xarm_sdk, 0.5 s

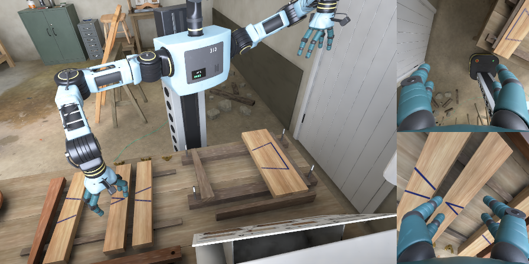R 362 -550 89, 2 -1 -100, 25 -97 1, 71, tips 19 -44 131, 19 44 131, -19 44 131, -19 -44 131. L 389 336 372, 0 0 -100, 0 -100 0, 112, tips 19 66 131, 19 -66 131, -19 -66 131, -19 66 131. Base. Camera 880 -508 676, -68 40 -62, 54 84 -6
right.set_servo_cartesian([361.6, -549.9, 88.7, 179.3, -0.7, 14.4])
right.set_gripper_position(540)
right.move_thumb(18.6, -43.6, 131.4)
right.move_index(18.6, 43.6, 131.1)
right.move_middle(-18.6, 43.7, 131.1)
right.move_ring(-18.6, -44.1, 131.1)
left.set_servo_cartesian([389.4, 336.4, 371.5, 179.9, 0.1, 0.0])
left.set_gripper_position(850)
left.move_thumb(18.6, 66.1, 131.0)
left.move_index(18.6, -66.1, 131.0)
left.move_middle(-18.6, -66.1, 131.0)
left.move_ring(-18.6, 66.1, 131.0)
base.move(0.0, 0.0, 0.0)

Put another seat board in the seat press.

right.set_servo_cartesian([282.4, -667.5, 93.2, 180.4, -0.3, -19.4])
right.set_gripper_position(545)
right.move_thumb(18.6, -43.8, 131.7)
right.move_index(18.6, 43.4, 130.8)
right.move_middle(-18.6, 43.4, 130.8)
right.move_ring(-18.6, -44.4, 131.1)
left.set_servo_cartesian([389.3, 336.2, 371.6, 180.0, 0.0, 0.0])
base.move(0.1, 0.1, 0.0)
